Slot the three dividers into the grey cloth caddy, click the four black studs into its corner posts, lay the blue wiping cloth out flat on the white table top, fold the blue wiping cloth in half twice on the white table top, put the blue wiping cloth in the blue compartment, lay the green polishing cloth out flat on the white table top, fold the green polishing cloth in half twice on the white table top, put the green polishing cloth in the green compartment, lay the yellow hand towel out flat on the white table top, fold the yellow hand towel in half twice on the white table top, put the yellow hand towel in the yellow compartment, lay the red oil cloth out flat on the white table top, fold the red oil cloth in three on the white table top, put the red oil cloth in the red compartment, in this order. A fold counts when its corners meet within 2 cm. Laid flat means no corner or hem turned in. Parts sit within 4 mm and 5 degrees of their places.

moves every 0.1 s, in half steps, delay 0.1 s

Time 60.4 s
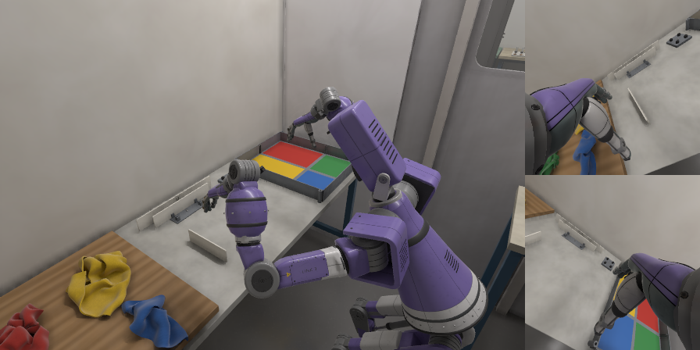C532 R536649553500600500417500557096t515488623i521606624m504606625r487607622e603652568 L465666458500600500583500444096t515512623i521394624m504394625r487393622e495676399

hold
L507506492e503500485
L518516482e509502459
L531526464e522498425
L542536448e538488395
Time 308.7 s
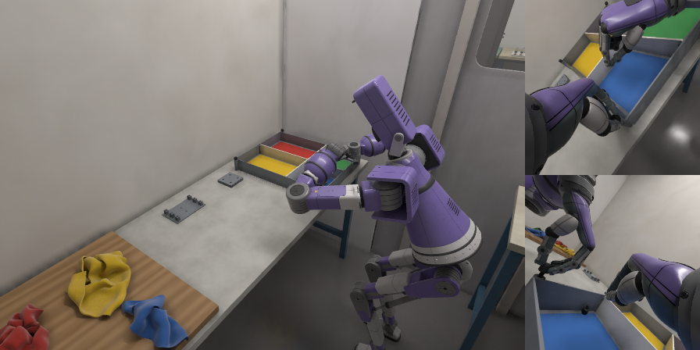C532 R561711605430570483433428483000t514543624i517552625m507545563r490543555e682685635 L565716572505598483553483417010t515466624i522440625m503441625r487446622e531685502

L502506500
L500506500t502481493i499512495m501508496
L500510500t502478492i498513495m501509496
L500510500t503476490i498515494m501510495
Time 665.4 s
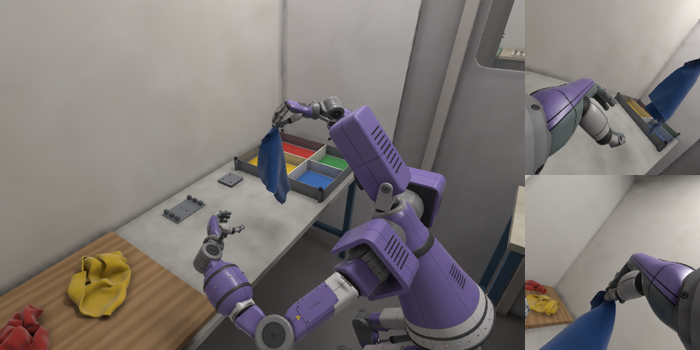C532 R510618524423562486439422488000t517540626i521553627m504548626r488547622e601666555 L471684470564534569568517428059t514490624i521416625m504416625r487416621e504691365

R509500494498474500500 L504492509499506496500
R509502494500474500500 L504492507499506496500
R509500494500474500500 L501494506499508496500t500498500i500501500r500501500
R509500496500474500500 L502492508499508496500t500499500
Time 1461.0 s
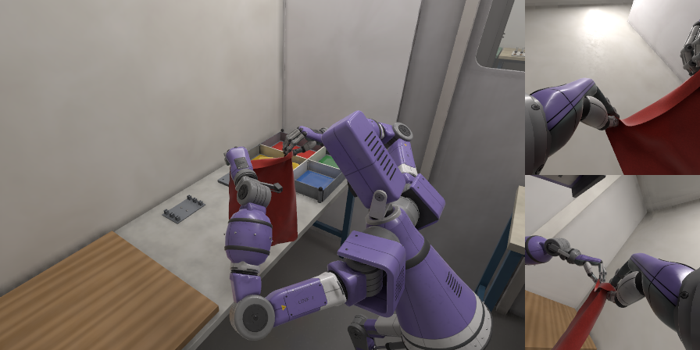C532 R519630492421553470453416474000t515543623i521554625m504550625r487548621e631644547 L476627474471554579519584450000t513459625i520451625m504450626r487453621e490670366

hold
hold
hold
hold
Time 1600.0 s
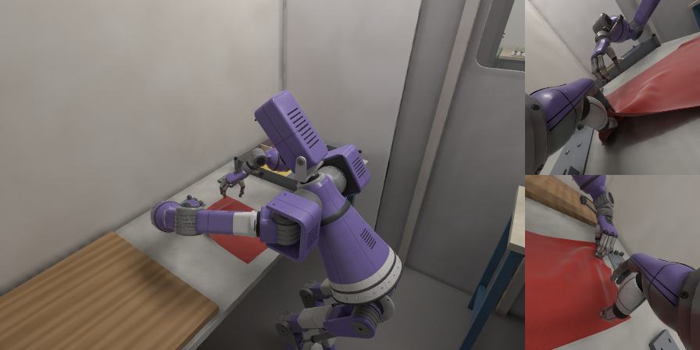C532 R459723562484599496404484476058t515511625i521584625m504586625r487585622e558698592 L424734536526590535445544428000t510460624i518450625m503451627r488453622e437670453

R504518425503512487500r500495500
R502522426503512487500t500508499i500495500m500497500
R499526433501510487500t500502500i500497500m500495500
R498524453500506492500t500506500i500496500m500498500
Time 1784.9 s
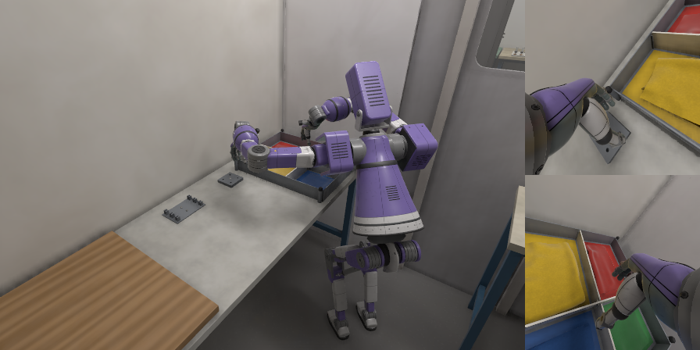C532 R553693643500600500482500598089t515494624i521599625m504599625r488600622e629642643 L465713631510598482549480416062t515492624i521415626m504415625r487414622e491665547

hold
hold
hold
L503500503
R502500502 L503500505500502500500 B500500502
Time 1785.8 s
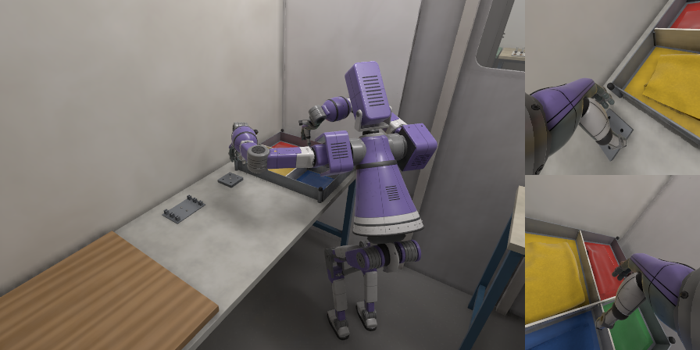C532 R553693643500600500482500598089t515494624i521599625m504599625r488600622e629642643 L464714630510598482549479416069t515495624i521411626m504411625r487410622e491665546

R514500509500504500500 L513500520502504500500 B500502508
R515502513 L513502524500504500500 B499502509
R517500511500504500500 L515500523500504500500 B499502510
R521498510500506500500 L518498527500504500500 B499503511
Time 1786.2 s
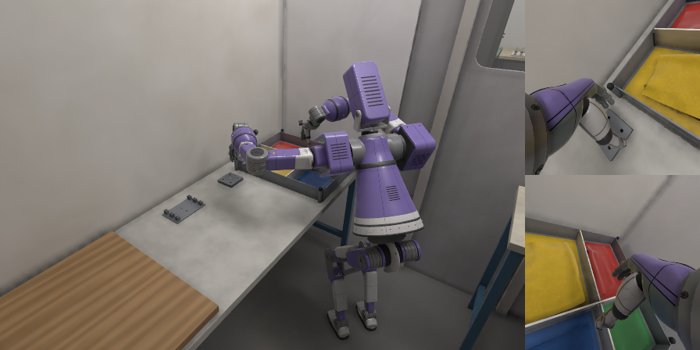C532 R553694643500600500482500598089t515494624i521599625m504599625r488600622e629643644 L464714630510598482549480415069t515495624i521411626m504411625r487410622e490667546

R523500513500506500500 L521500530500506500500 B500503513
R522502516500504498500 L521502530500506500500 B500503514
R524500517500506498500 L524500536500506500500e498508527 B499503515
R529498518500506500500 L525500538500506500500 B499503516
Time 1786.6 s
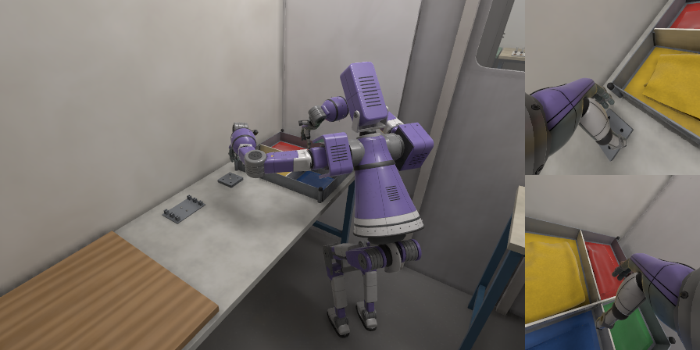C532 R553694643500600500482500598089t515494624i521599625m504599625r488600622e628643646 L464714630510598483549480415069t515495624i521411626m504411625r487410622e489671546

R531500518500506500500 L527500539500506500500 B499503517
R531502520500508500500 L530502542500508500500 B499504517
R531500522500508500500 L528500545500508500500 B498504518
R531500520500508500500e531494510 L530500544500508500500 B498504519
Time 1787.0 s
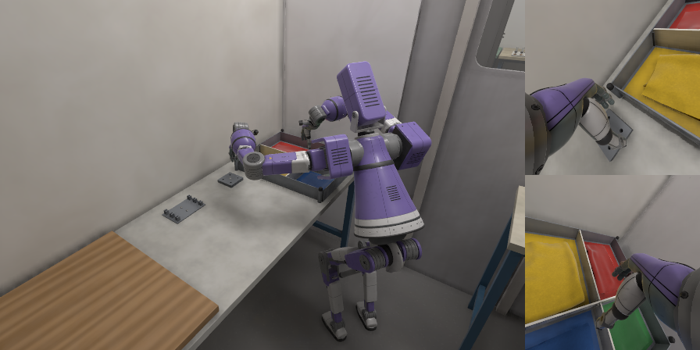C532 R553694643500600500482500598089t515494624i521599625m504599625r488600622e627643648 L464714631510598482549480415069t515495624i521411626m504411625r487410622e487673546

R535500521500508500500 L533498546500508502500 B499505520
R536498523500508500500 L533500548500508500500 B499505521
R536500525500508498500 L534502552500508500500 B499505521
R538500524500508498500 L536502551500508500500 B499504522
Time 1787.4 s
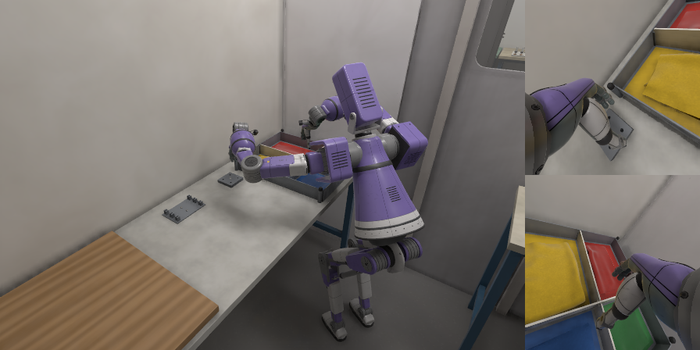C532 R553693642500600500482500598089t515494624i521599625m504599625r488600622e626642650 L464714630510598482549479415069t515495624i521411626m504411625r487410622e485677546

R540500524500510500500 L536498551502508500500 B498505522
R541500526500510500500 L536498553500510500500 B498505523
R540500524500508500500e537496510 L536502553500510500500 B499505523
R541500528500510500500 L539502557500510500500 B499505524
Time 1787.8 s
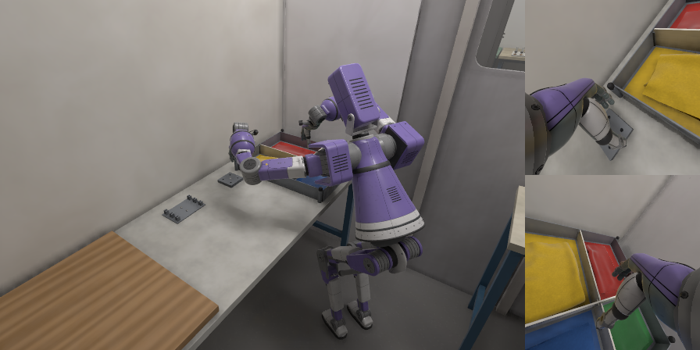C532 R553693642500600500482500598089t515494624i521599625m504599625r488600622e624643653 L464713630510598483549480415069t515495624i521411626m504411625r487410622e484680547

R541500530500510500500 L539500557500510500500 B498505524
R543500525500510498500 L539500555500510500500 B498505524
R544500525500510498500 L542498558500510502500 B498506525
R543500527500510500500 L540500559500510500500 B499506525
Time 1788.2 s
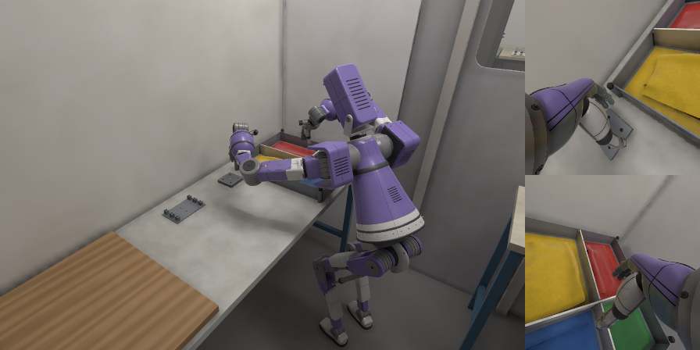C532 R553693642500600500482500598089t515494624i521599625m504599625r488600622e623643655 L464713630510598482549480415069t515495624i521411626m504411625r487410622e484681547

R543500529500510500500 L540502559500510500500e511498549 B499505525
R543500527500510500500 L539500557500508500500 B498505525
R543500527500510500500e543496507 L542498558502510500500 B498505525
R543500525500510500500 L539498557502510500500 B498505524
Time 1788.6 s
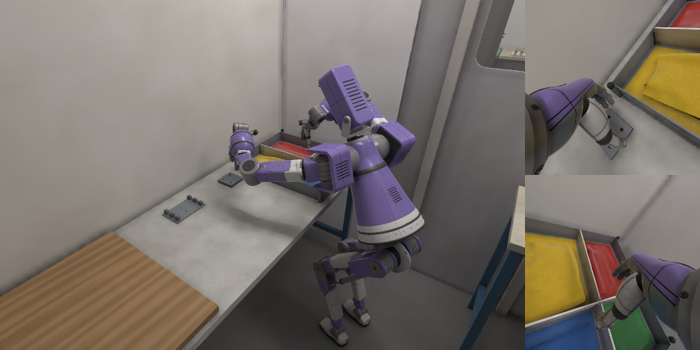C532 R553694643500600500482500598089t515494624i521599625m504599625r488600622e622644657 L464713630510598482550479416069t515495624i521411626m504411625r487410622e484681547

R541500526500510498500 L537502555500510500500 B499505524
R541500528500510498500 L539502557500510502500 B499506524
R541500526500508500500 L537500555500508502500 B499506524
R540500524500508500500 L536500551500508500500 B498505523
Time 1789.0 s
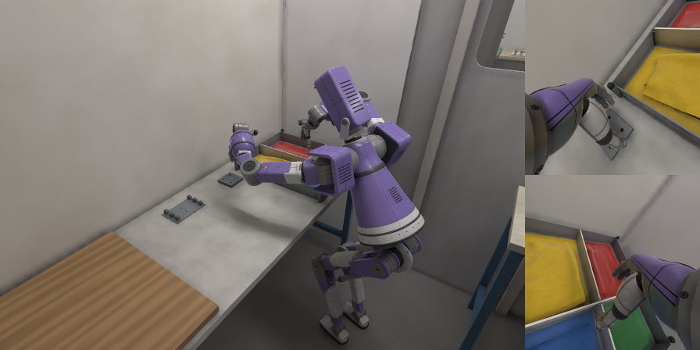C532 R553693643500600500482500598089t515494624i521599625m504599625r488600622e621644658 L463714630510598482549480415069t515495624i521411626m504411625r487410622e485681547

R540500524500510500500 L538498553500510500500 B498504523
R541500526500510500500 L536498553502510500500 B498505522
R538500524500508500500 L534500552502508500500 B499505522
R533500521502508498500e540500503 L533502548500508500500 B499505521
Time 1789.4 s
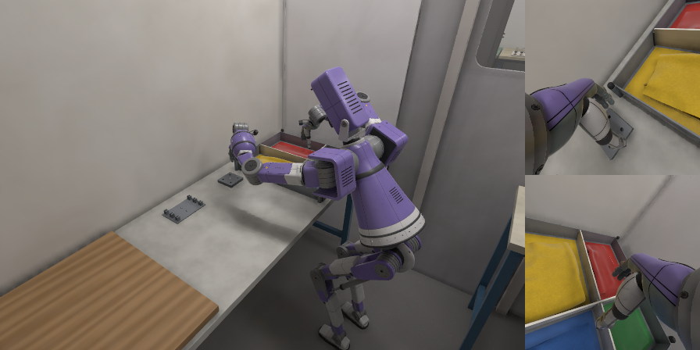C532 R553693642500600500482500598089t515494624i521599625m504599625r488600622e621646658 L464713630510598483549480415069t515495624i521411626m504411625r487410622e486681547

R534500523502508498500 L533500548500508500500e517488539 B499504520
R536500523500508500500 L533500548500508500500 B499504520
R533500519500508500500 L528498545500508502500 B499504519
R531502520500508500500 L528504543500508500500 B498504518
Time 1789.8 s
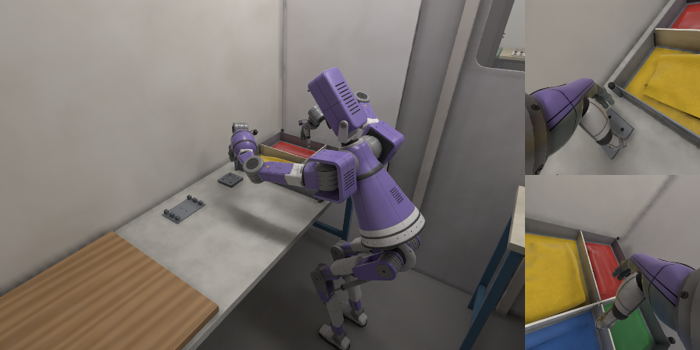C532 R553693642500600500482500598089t515494624i521599625m504599625r488600622e621646658 L464713630510598482549480416069t515495624i521411626m504411625r487410622e488679547

R529500518500506500500 L525498539502506500500 B499504517
R529500518500506500500 L529498537500506500500 B499504516
R527500519500506500500 L524500536500506500500 B499503516
R524500517500506500500 L522502534500506500500 B499503514
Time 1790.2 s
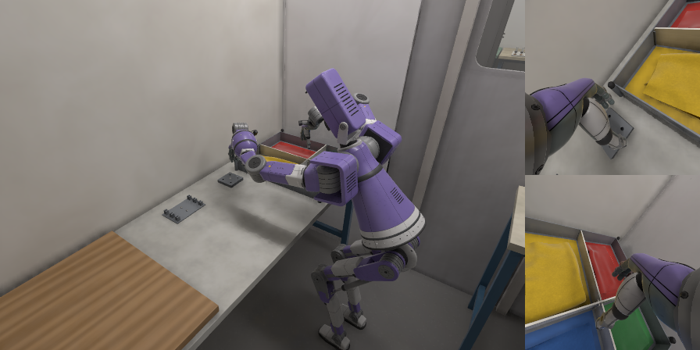C532 R552693642500600500482500598089t515494624i521599625m504599625r488600622e620648658 L463713629511598482549480416069t515495624i521411626m504411625r487410622e491678547

R524500515500506500500 L522500532 B499503513
R519500512 L519500529500504502500 B499503512
R517500513500504500500 L516500525500504502500 B499502511
R517500511500504500500 L515498523500504500500 B500502510
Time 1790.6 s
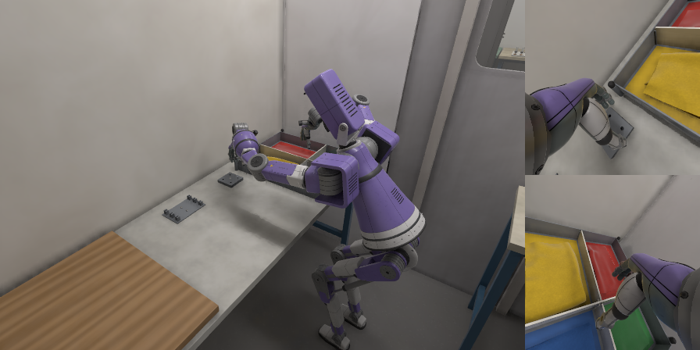C532 R552694642500600500481500598089t515494624i521599625m504599625r488600622e621649658 L463714629510598483550480416069t515495624i521411626m504411625r487410622e493676548

R516500509500504500500 L513498520500504500500 B500502509
R512500508 L512500518 B500502508
R510500506500502498500 L509502512500502500500 B499501506
R510500506500502500500 L509500512 B499501505
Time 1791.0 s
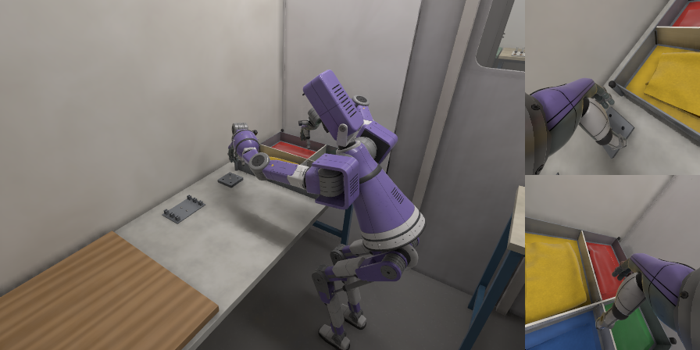C532 R552694642500600500481500598089t515494624i521599625m504599625r488600622e620650658 L463713629510598483550480416069t515495624i521411626m504411625r487410622e495675548

R508500507500502500500 L507500511500502500500 B500501504
L503500505
R500500502
L500500502
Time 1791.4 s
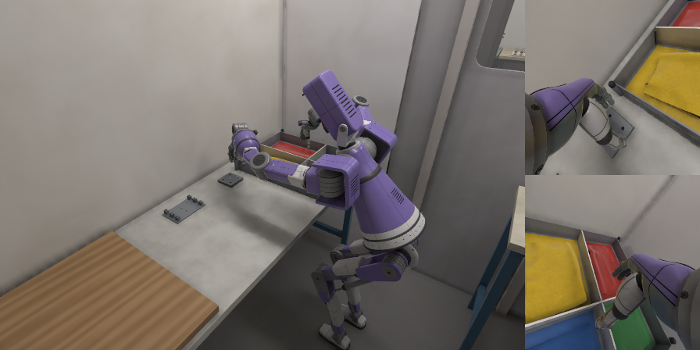C532 R552694642500600500481500598089t515494624i521599625m504599625r488600622e620651657 L463714629510598483550480416069t515495624i521411626m504411625r487410622e496675548

hold
hold
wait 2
Rt500499500i499502500m500492499r500498500
Rt500497500i497504500m500468491r500477498
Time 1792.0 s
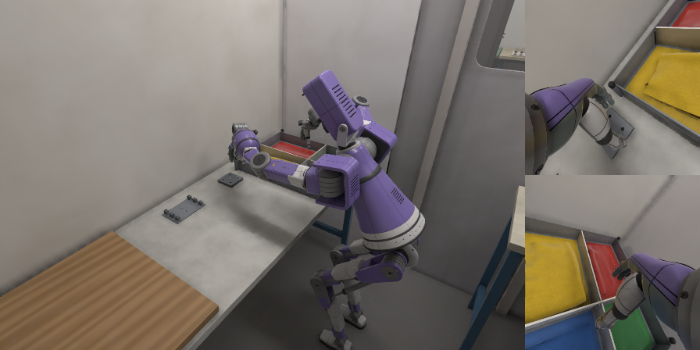C532 R552693642500600500481500598089t515494624i521599625m504599625r488600622e621651657 L463714629510598483550480416069t515495624i521411626m504411625r487410622e496675549

Rt500495499i496505499m501450469r501449479
Rt500495499i495504499m502456454r502445454
Ri497502499m502479463r503467449
Rm501494480
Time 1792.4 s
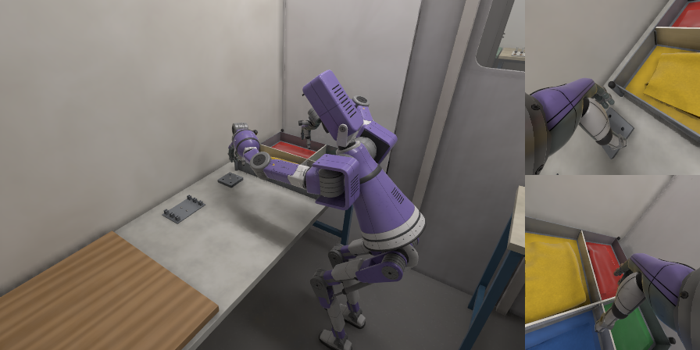C532 R552693642500600500481500598071t515490623i517604625m505549596r488549601e621651658 L463713629510598483550480416069t515495624i521411626m504411625r487410622e496675549

Rm500499493r500501489
Rr500500496
R496500501t500504501i500497501m500500498 L500500498t500501500m500499500
R484502503500494500500t500507502 L498496484
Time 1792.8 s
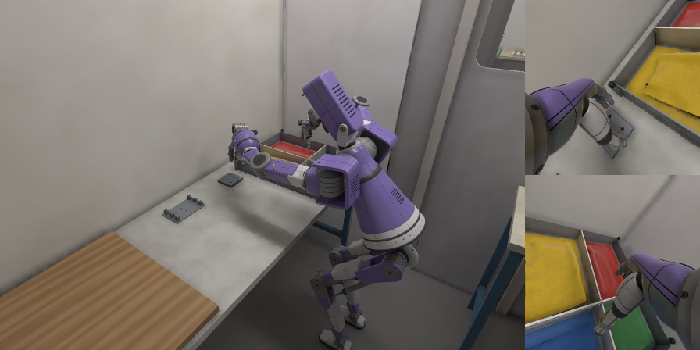C532 R552693642500600500481500598072t515488623i515606624m506544575r490541568e621651658 L463714629510598483550480416069t515495624i521411626m504411625r487410622e496675549

R467506507500488500500t500512503i500492502m500500497r500500498 L497490468502498502500t500502500i500498500m500498500r500498500
R447510510500482500500t500504500i500497501m501500500r500500501 L493484448505496503500
R433512513500478500500t500503499i500493500m500500501r500500501 L490482439504496501500t500502500i500497500m500497500r500497500
R426514517500476500500t500500499r500500501 L491482432504496501500
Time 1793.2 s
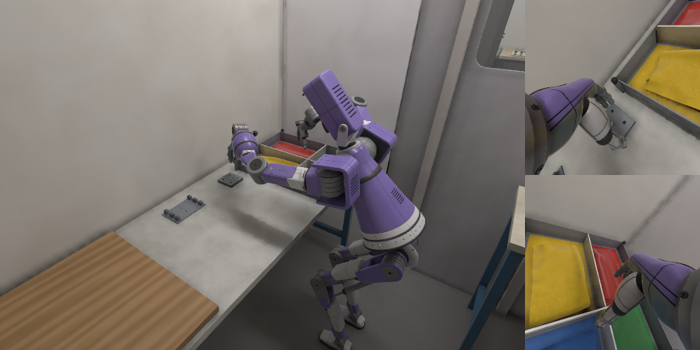C532 R545695644500600500473500596059t515498626i515599626m506544573r490540565e617651658 L462711623509598485552482416073t515497624i521409626m504409625r487409622e491678541

R428512518500476502500t500503500e467502499 L493482434504498501500t500503500i500498500m500497500r500498500
R426512519500474502500t500505500i500495500 L491482432502498502500t500502500
R426512517500476502500i500494500 L491486434502496502500t500502500i500498500r500498500
R427516514500476502500t500504500i500494500 L491488434504494501500
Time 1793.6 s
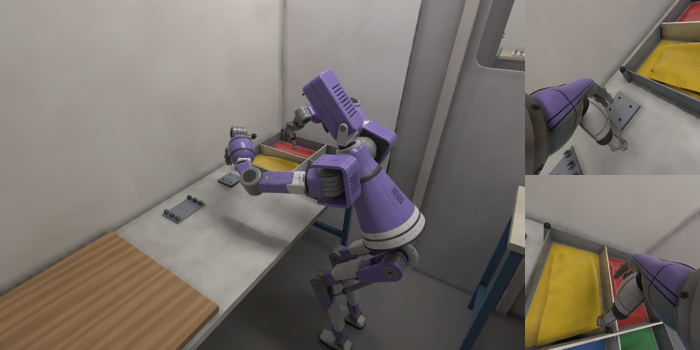C532 R530697647501600500456501590054t515500625i515594625m506544575r490540566e609652658 L460707608507599488554486417078t515500624i521407626m504406625r487406622e486680525

R428514510500476502500t500504500i500494500 L493488434505494503500t500502500i500498500m500499500r500498500
R432514507500476502500t500505500i500494500e464504494 L496488435503494503500
R436514506500476502500t500507500i500494500 L497490439502494502500i500499500m500498500r500498500e492498438
R440514505500478500500t500504500i500495500 L499490439502492502500
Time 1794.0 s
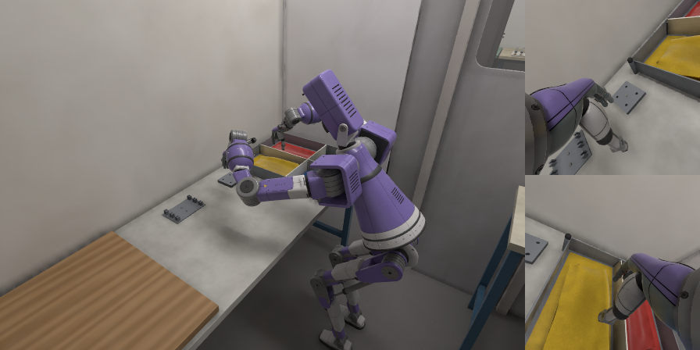C532 R514701650501600500441501581044t515505625i515585625m506544575r490540566e600654656 L459705594505600492558491419082t515502624i521405626m504405625r487404622e483683510

R439514501498480500500t500506500i500495500 L500488434502492502500t500501500i500499500m500498500
R438516497498480500500t500503500i500495500 L501490430502492502500
R441516495500480500500t500506500i500495500 L501490432502494502500t500502500i500498500r500499499
R441518495500480500500t500503500i500495500e458508485 L501490432502494502500
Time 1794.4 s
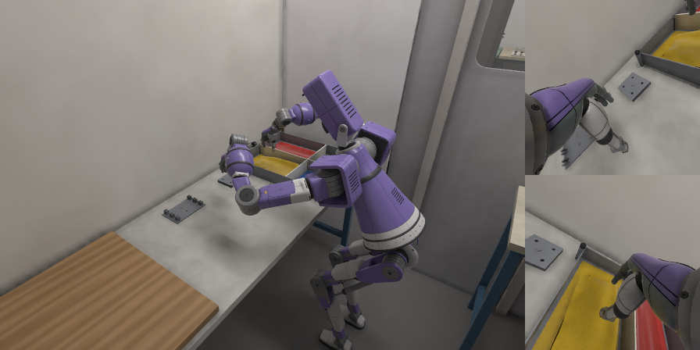C532 R501704650502600499429502570035t515512625i515579625m506544575r490540566e591656654 L459703580503600495563494422084t515503624i521404626m504403625r487403622e483683496

R440520497498480500500t500506500i500496500 L501492430502492502500m500498500r500498500
R445522500498480500500t500504500i500496500 L501490430502492502500
R451526501500482502500t500504500i500496500 L501488430502492502500t500501500i499499500
R463530500500490502500t500504500 L501490430502494502500
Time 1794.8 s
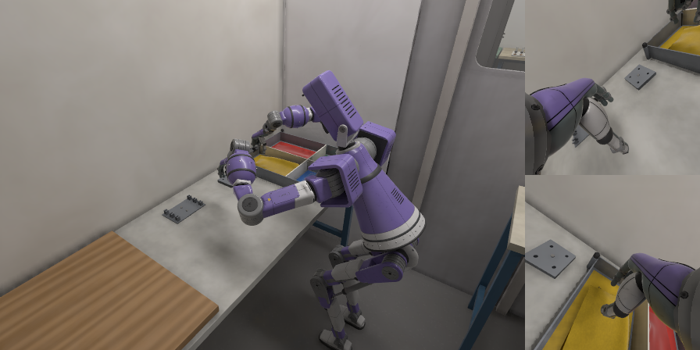C532 R488708650503600498419504558027t515517625i516574625m506544575r490540566e581659650 L459700565502600497567497426087t515504624i522402626m503402625r487401622e486682480

R476534501t500505500i500497500 L499492431502494502500r500499500
R488530501t500505500 L498494445502494502500
R494522501t500503500i500498500m500500499 L497494466
R498512502t500509498i500491498m500500498r500500498 L498496484500498500500
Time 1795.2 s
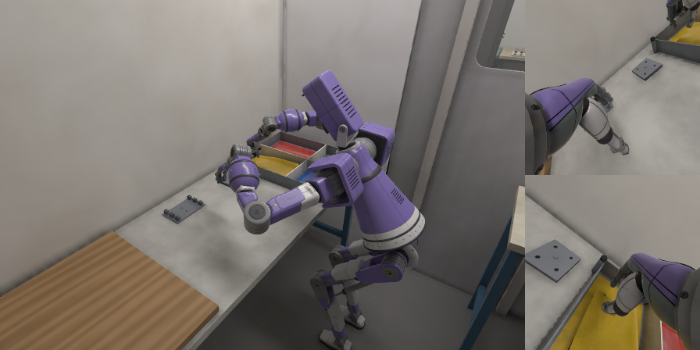C532 R482715650503600498416504554020t515522625i516570625m506544575r490540566e576663648 L459699551500600500571500429089t515505624i521401626m503401625r487400622e492679466

R500504500t500503499i500497499m500500499r500500499 L499500496
Rt499500500i499501500m500500501
Rt500496501r500500501
R500504500i499503501
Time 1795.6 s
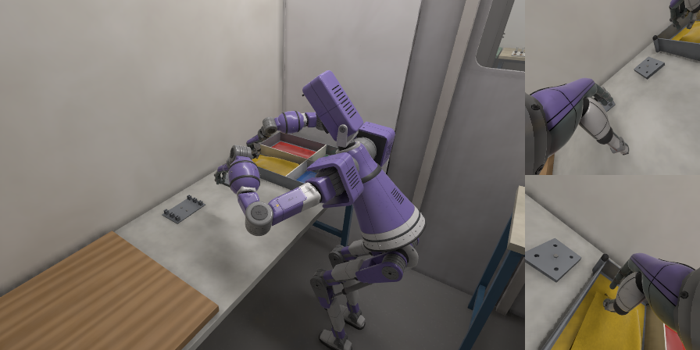C532 R482717650503600498416503554013t515527624i516566624m506544573r490540565e576664648 L459698549500600500571500430089t515505624i521401626m503401625r487400622e493678464

R500514500e502498500
R500526500t500498500i500502500
R500540498i500501500 L500500500
R502552498i500502500
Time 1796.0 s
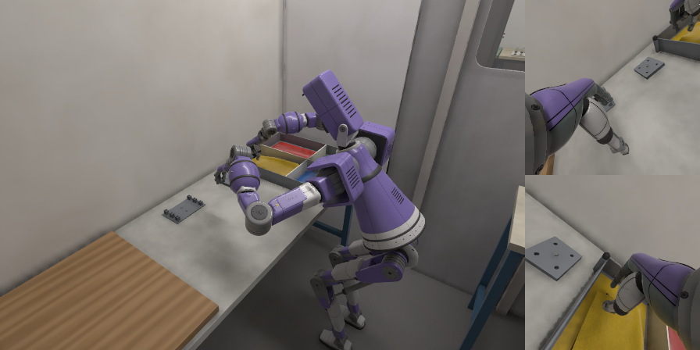C532 R482719650503600498416503554018t515524624i515570625m506544574r490540566e576664648 L459698549500600500571500430089t515505624i521401626m503401625r487400622e493678464

R502552500t500499500i500501500
R502548500
R500538498
R498526500
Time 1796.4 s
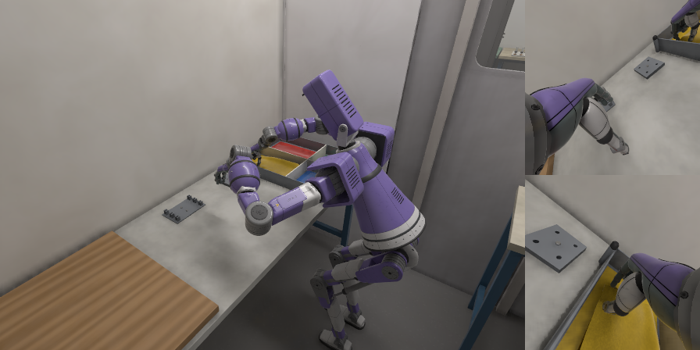C532 R482730649503600498416503554020t515523624i515571625m506544575r490540566e576670648 L459698549500600500571500430089t515505624i521401626m503401625r487400622e493678464

R500518500
R502516500
R502514500
R502514500
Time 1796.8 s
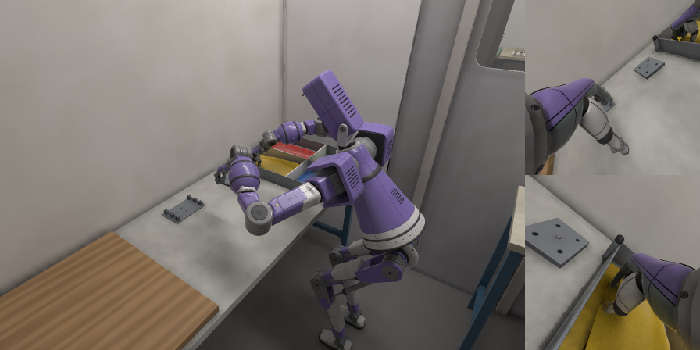C532 R482735649503600498416503554020t515523624i515571625m506544575r490540566e575673647 L459698549500600500571500430089t515505624i521401626m503401625r487400622e493678464

hold
hold
R502510500502500502500
R502512500503500505500e507498505
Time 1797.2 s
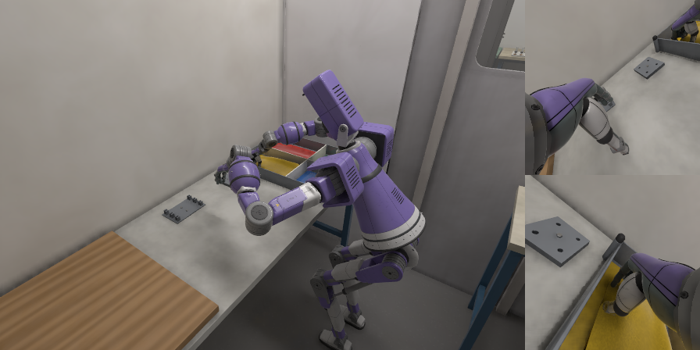C532 R482735649502600498416503554019t515523624i515571625m506544575r490540566e575673647 L459698549500600500571500430089t515505624i521401626m503401625r487400622e493678464

R502512500504500507500t501499501
R502514502503500505500
R502514502503500503500
hold
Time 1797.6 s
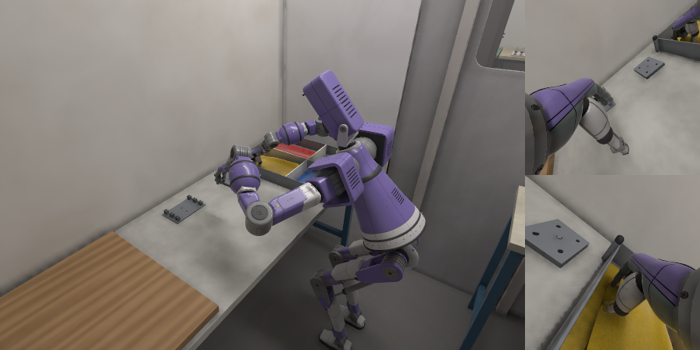C532 R482735649498600501416498554020t514523624i515571625m506544575r490540566e577672648 L459698549500600500571500430089t515505624i521401626m503401625r487400622e493678464

Rt502499500
hold
Rt501501500i500498500
Rt500505500i500496500m500500499
Rt501513498i501488498m500500497r500500497
Rt502521495i502481495
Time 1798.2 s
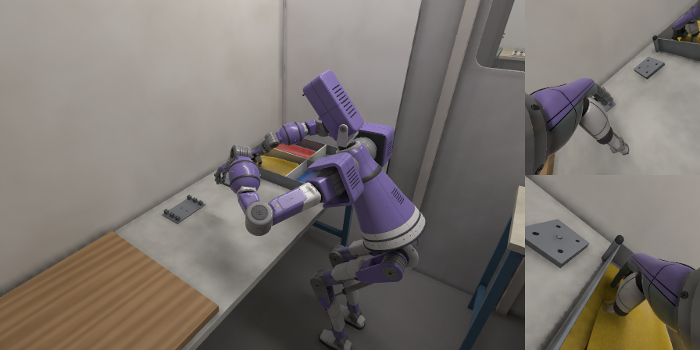C532 R482735649498600501416498554018t515523624i515569625m506544574r490540566e577672648 L459698549500600500571500430089t515505624i521401626m503401625r487400622e493678464

Rt502522494i502482494m500500497r500500497
Rt502521495i502488496m500500497r500500497
Rm500500497
Rt501514496i501493498m500500497r500500497
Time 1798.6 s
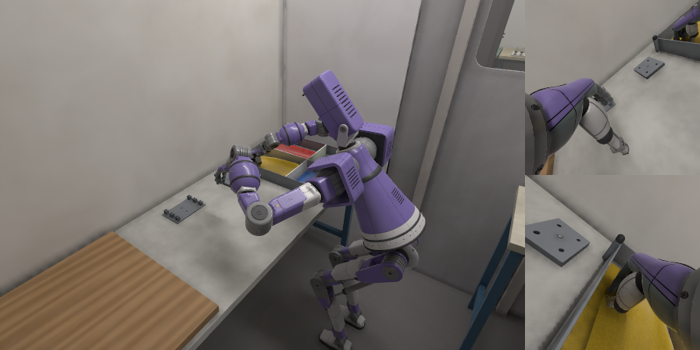C532 R482736649498600501416498554000t516535622i517553621m506544570r490540562e577673648 L459698549500600500571500430089t515505624i521401626m503401625r487400622e493678464

Rt501515495i501492497m500500497r500500497
Rt501516495i501491497m500500497
Ri501490497m500500497r500501497
Rt502517494i502490496m500500497
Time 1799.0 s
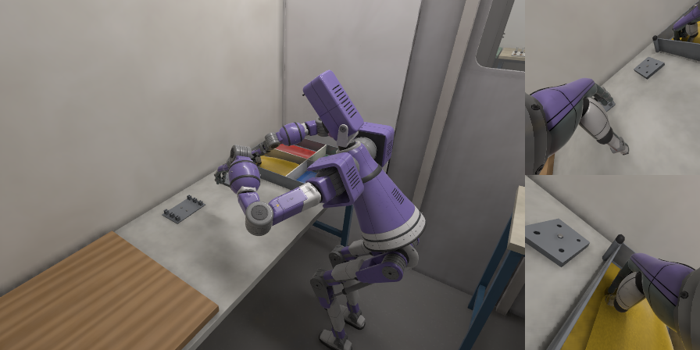C532 R482736649498600501416498554000t516536623i517553622m506544566r490540559e577673648 L459698549500600500571500430089t515505624i521401626m503401625r487400622e493678464

Rt502518494i502489496
Ri502488495m500501498r500501499
hold
Rt501519493r500502499
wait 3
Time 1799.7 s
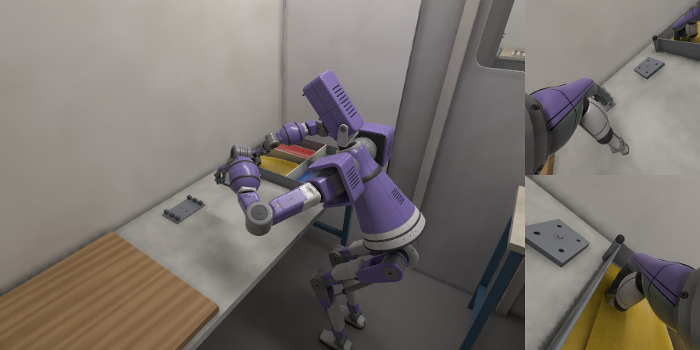C532 R482736649498600501416497554000t516536623i517553623m506545563r490543556e577673648 L459698549500600500571500430089t515505624i521401626m503401625r487400622e493678464

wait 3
R499510504
R499508504
R501504506
R501500506
R501496504
R501494504
R499490504i503487494
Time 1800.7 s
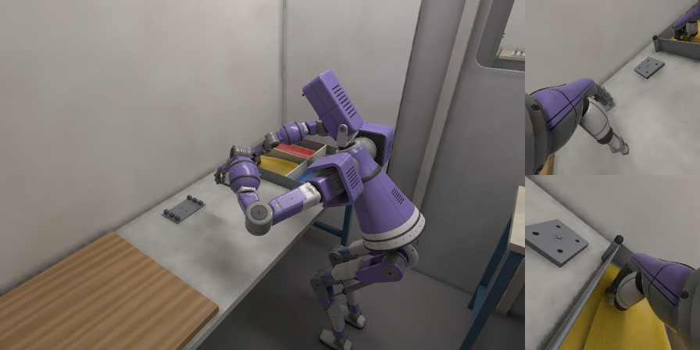C532 R482735649498600501416498554000t516537623i517553623m506545563r490543556e577672649 L459698549500600500571500430089t515505624i521401626m503401625r487400622e493678464

R499484506t502519493
R501484506
R501486504t502514495i500490496
R500490502
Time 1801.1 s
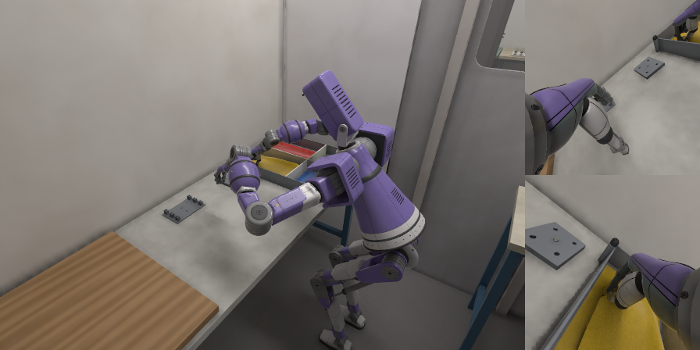C532 R482732650498600501416497554000t514543621i520550622m506545563r490543556e578671649 L459698549500600500571500430089t515505624i521401626m503401625r487400622e493678464

R498492502i500489495
Rt503514494i501488494
Rt501496503i498506503m500499511r500497510
Rt501499503i498504503
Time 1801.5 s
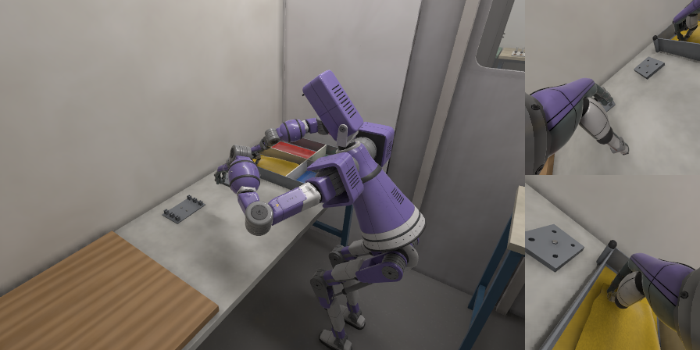C532 R482730651498600501416497554000t513543622i518551623m506545563r490543556e578670649 L459698549500600500571500430089t515505624i521401626m503401625r487400622e493678464

Rt502500502i499502503r500498509
Rt501494500i499504500
R502500500r500500501
R503500497t500498500i500500499
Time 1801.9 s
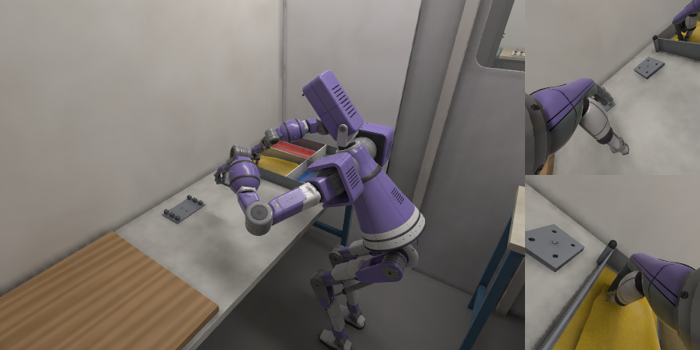C532 R482730651498600501416497554000t515539624i516555626m506544574r490540566e578670649 L459698549500600500571500430089t515505624i521401626m503401625r487400622e493678464

R501500496t500496500i499504500
R501500496t500497500
R501502496500500498500t500491500i499510500
R503502495t501498500i500502500
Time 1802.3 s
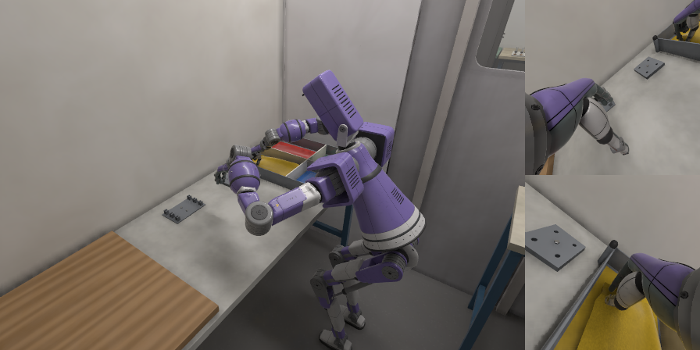C532 R483731650498600501416497554003t515534624i516560625m506544574r490540566e578670649 L459698549500600500571500430089t515505624i521401626m503401625r487400622e493678464

R503504493t500494500i499506500
R503506495t500491500i499509500
R503512497t500485500i500515500
R503516497t500485500i500515500
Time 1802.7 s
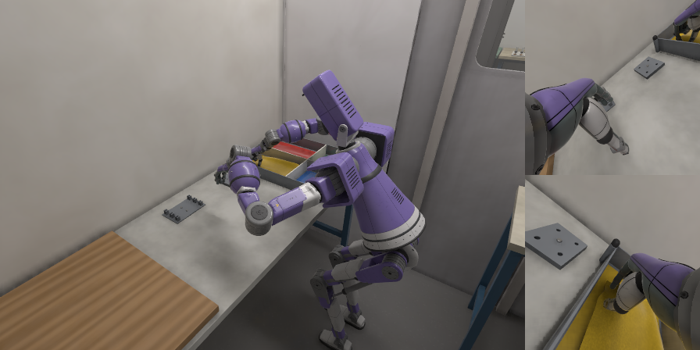C532 R483732649498600501416498554016t515525624i515569625m506544574r490540566e578671649 L459698549500600500571500430089t515505624i521401626m503401625r487400622e493678464

R502518500
R502516500
R502514500t500497500
R502512500t500497500
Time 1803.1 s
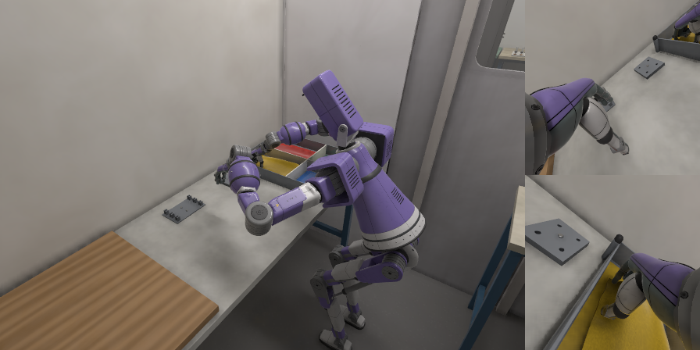C532 R484735649498600501416498554033t515515624i515581625m506544574r490540566e578672649 L459698549500600500571500430089t515505624i521401626m503401625r487400622e493678464

Rt500496500
hold
Rt500495500
hold
Rt500499500i500498500
R504508499t500504500i500495500r500500499
R505508497t501510499i501489499m500500497r500500497
